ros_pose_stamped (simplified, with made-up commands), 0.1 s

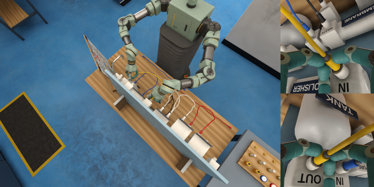R 634 -52 221, 41 25 -88, -7 97 24, 9, tips 0 -16 134, 8 7 130, -7 8 129. L 665 215 340, 21 -27 -94, 11 96 -25, 9, tips 0 16 132, 8 -8 132, -5 -9 131. Base. Camera 912 394 1301, -20 -26 -94, -68 73 -5
right_pose: {position: {x: 0.6342, y: -0.0519, z: 0.2209}, orientation: {x: -0.010, y: 0.969, z: 0.126, w: 0.214}}
right_gripper: {position: 0.0087}
right_thumb: {thumb_x: 0.0000, thumb_y: -0.0165, thumb_z: 0.1335}
right_index: {index_x: 0.0080, index_y: 0.0068, index_z: 0.1300}
right_middle: {middle_x: -0.0066, middle_y: 0.0077, middle_z: 0.1293}
left_pose: {position: {x: 0.6655, y: 0.2153, z: 0.3396}, orientation: {x: 0.040, y: 0.984, z: -0.133, w: 0.113}}
left_gripper: {position: 0.0090}
left_thumb: {thumb_x: 0.0000, thumb_y: 0.0160, thumb_z: 0.1325}
left_index: {index_x: 0.0081, index_y: -0.0076, index_z: 0.1315}
left_middle: {middle_x: -0.0052, middle_y: -0.0090, middle_z: 0.1309}
base: {forward: 0.0000, left: 0.0000, turn_left: 0.000}

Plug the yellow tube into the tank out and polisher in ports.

right_pose: {position: {x: 0.6348, y: -0.0523, z: 0.2202}, orientation: {x: -0.010, y: 0.969, z: 0.126, w: 0.214}}
right_gripper: {position: 0.0250}
right_thumb: {thumb_x: 0.0000, thumb_y: -0.0196, thumb_z: 0.1329}
right_index: {index_x: 0.0190, index_y: 0.0108, index_z: 0.1330}
right_middle: {middle_x: -0.0186, middle_y: 0.0107, middle_z: 0.1333}
left_pose: {position: {x: 0.6666, y: 0.2160, z: 0.3398}, orientation: {x: 0.041, y: 0.984, z: -0.133, w: 0.113}}
left_gripper: {position: 0.0255}
left_thumb: {thumb_x: 0.0000, thumb_y: 0.0210, thumb_z: 0.1325}
left_index: {index_x: 0.0191, index_y: -0.0106, index_z: 0.1326}
left_middle: {middle_x: -0.0182, middle_y: -0.0120, middle_z: 0.1329}
base: {forward: -0.0002, left: 0.0000, turn_left: 0.000}
